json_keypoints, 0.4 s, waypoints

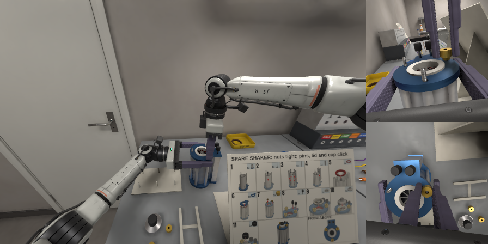R 516 -120 198, 0 0 -100, -98 21 0, 20. L 552 -122 164, -4 -100 0, -100 4 0, 100. Base. Camera 160 -4 537, 88 -4 -48, -4 -100 0
{"right": {"points": [515.4, -119.7, 317.9, 535.1, -124.4, 198.0, 496.1, -116.0, 197.9]}, "left": {"points": [556.7, -2.2, 164.4, 491.8, -119.7, 164.0, 612.2, -124.5, 164.0]}, "base": [0.0, 0.0, 0.000]}

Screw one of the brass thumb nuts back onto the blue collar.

{"right": {"points": [516.4, -119.4, 316.9, 523.8, -132.4, 196.8, 509.0, -106.1, 196.9]}, "left": {"points": [557.0, -2.1, 163.7, 497.1, -119.9, 163.3, 607.5, -124.2, 163.2]}}
